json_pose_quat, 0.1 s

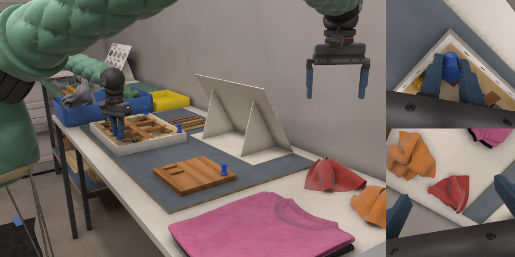R 734 -625 321, 0 0 -100, -63 78 0, 110. L 535 134 93, 0 -1 -100, -33 94 -1, 21. Base. Camera -107 -1094 530, 60 74 -30, 76 -64 -4
{"right": {"position": [0.734, -0.625, 0.321], "rotation": [0.003, -0.332, 0.943, 0.000], "gripper": 0.110}, "left": {"position": [0.535, 0.134, 0.093], "rotation": [0.002, 0.167, -0.986, 0.004], "gripper": 0.021}, "base": [0.000, 0.000, 0.000]}

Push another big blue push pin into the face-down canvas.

{"right": {"position": [0.734, -0.624, 0.321]}, "left": {"position": [0.535, 0.135, 0.090], "rotation": [0.001, 0.167, -0.986, 0.004], "gripper": 0.000}}
